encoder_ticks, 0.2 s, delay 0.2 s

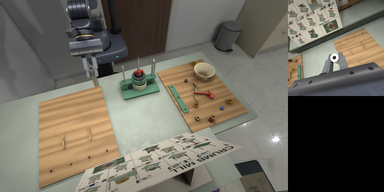R joints 9 13 91 0 31 0, 582 -86 1137, 69 -12 -71, -17 -99 0, 18. Torso joints 495. Base. Camera 1039 -62 1582, -53 22 -82, 38 93 0
2155,2201,3086,2045,2400,2052,18,495,0,0,2048

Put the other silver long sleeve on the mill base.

2073,2110,3177,2048,2400,2049,12,495,0,0,2048
